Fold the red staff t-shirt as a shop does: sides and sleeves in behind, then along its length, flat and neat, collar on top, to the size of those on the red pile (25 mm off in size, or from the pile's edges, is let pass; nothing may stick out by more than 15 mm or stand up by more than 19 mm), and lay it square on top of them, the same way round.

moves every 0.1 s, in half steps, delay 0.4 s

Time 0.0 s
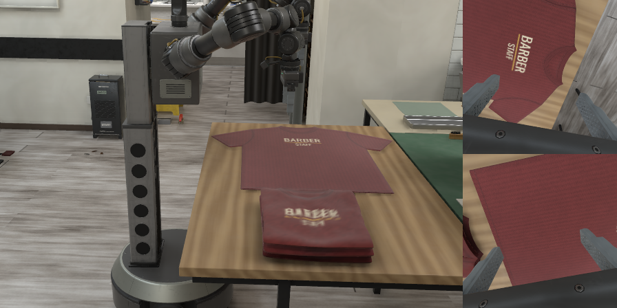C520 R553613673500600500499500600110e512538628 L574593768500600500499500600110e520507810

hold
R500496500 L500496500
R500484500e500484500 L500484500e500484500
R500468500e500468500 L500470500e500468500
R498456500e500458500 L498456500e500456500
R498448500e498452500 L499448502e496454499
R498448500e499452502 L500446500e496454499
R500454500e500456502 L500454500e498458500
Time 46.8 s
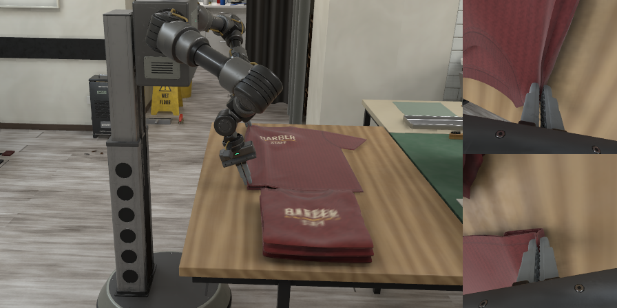C520 R519668633534594499406534504003e521575580 L526668790534594498406534504005e507569850

hold
R499498502500500500514 L498498499500500500514
R497494505500500500529 L497494497500500500528
R495490505 L495490497
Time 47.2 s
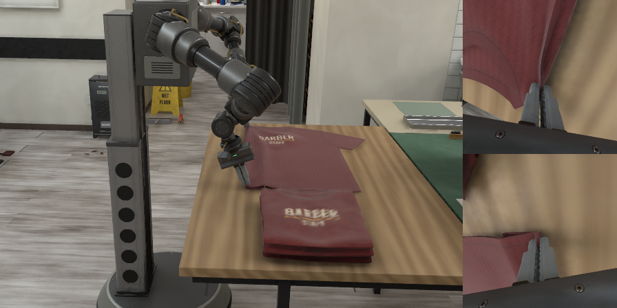C520 R518668634535594498406535504003e519577580 L525668790534594498406534504005e505571851

R494488501500500502521 L494488500500500500514
R492484500501500504500 L490484501499500504500
R487478499500500508504 L487478499500500508504
R488470501499500513500 L487470499501500512500
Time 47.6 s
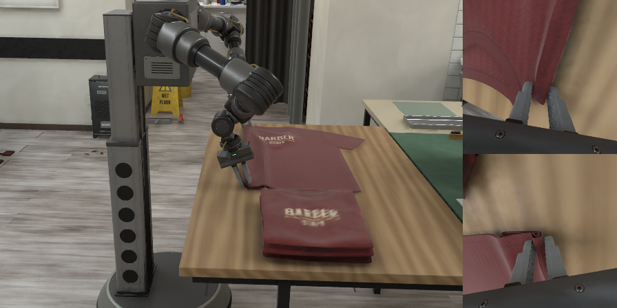C520 R517668634535594499406535504023e521577581 L525668790534594498406534504030e505570851

R490466501500500516505 L490466501502500516505e539470482
R498460499501500518500 L496460501501500520500
R505456497501500520504 L506456500501500520504
R520452497501500520500 L520450499503500520500
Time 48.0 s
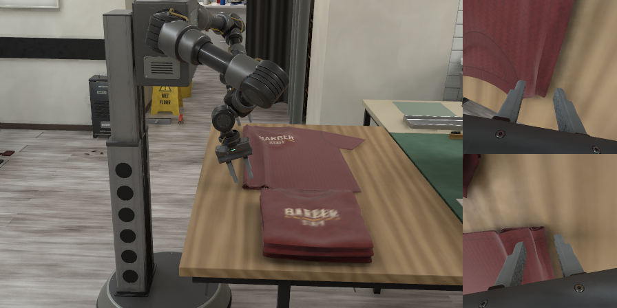C520 R515663634531595499405531504040e526573585 L522663790531595498405531504041e507568850

R535450499501500520500 L537448499503500520500
R551450499501500518500e492424485 L553450499502500518500
R564452498500500515500 L565454498502500516500
R569460497501500514500 L569462497502500516500
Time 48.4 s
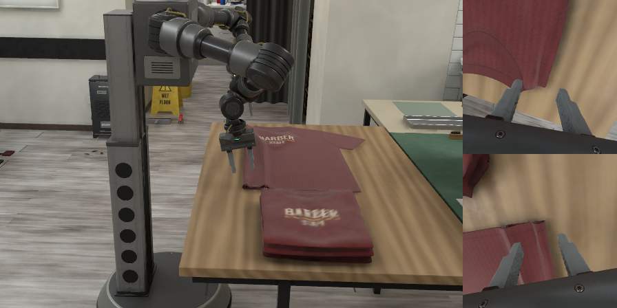C520 R515655634518598499402518504049e529562585 L522655790518598498402518505050e514560848

R563472496501500514505 L563472495501500514505
R539486498 L538484497500500508500
R514496499 L514494499
R500500500500500500497
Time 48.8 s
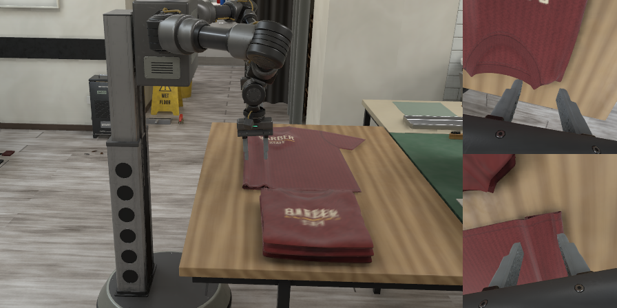C520 R527644634506600500400506504049e527547581 L534645790505600500400505505050e520549844

L498498500500500498497
hold
R500500500
hold
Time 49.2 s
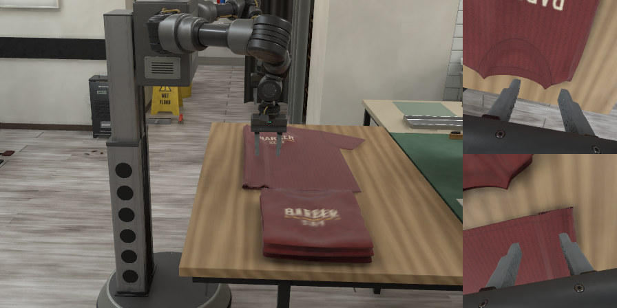C520 R534642633500600500400500504054e526543581 L541642789500600500400500505055e523545840

hold
hold
R511500501 L507502502
R523500502500500500504 L515502502500500500504e506494492
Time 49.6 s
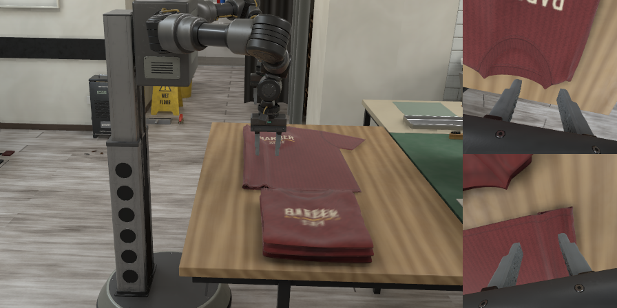C520 R533642633500600501400500504052e526543581 L541642789500600499400500505052e523545840

R533502500 L525502502
R537502499 L533500500
R541504498 L541502498
R547504498e513494517 L549504498
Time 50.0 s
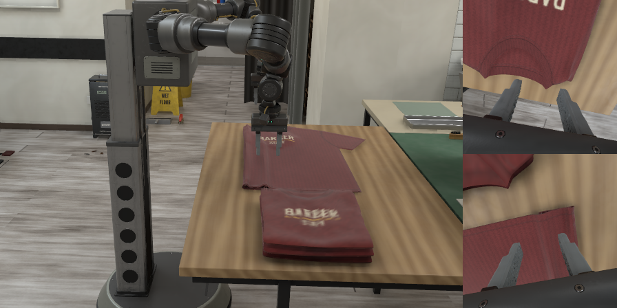C520 R535642634501600500400501504052e526543581 L542642789500600499400501505052e523545840

R553508497e513498517 L553508497
R559510497 L557510498
R559514497 L559514497
R563512496 L563512496
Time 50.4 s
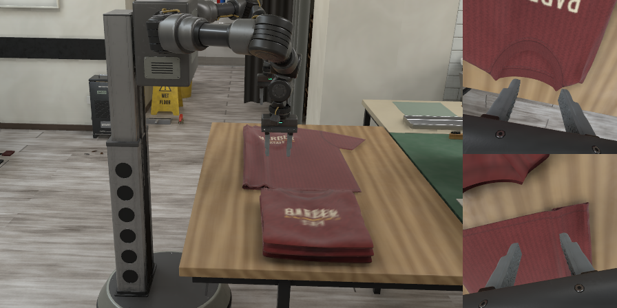C520 R543642633500600501400500504056e528543582 L549642789500600499400500505056e525544838

R563516496 L563516496
R565520496 L565520496
R565526496 L565526496
R565532496e524518537 L565532496
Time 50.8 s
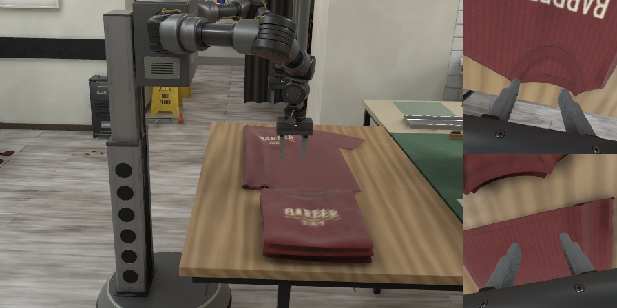C520 R555645633500600501400500504056e531543586 L561645789500600499400500505056e530545833

R562538499 L563538496
R555542498 L555542498
R545544497 L545544499
R536542497 L537544499
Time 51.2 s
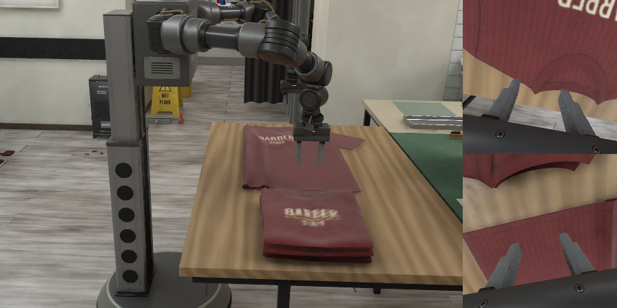C520 R569650632500600501400500504056e535547592 L575650788500600499400500505056e536549826

R524546498 L524546498
R516546500 L516546500
R510540499 L510540499
R504534501 L504534499
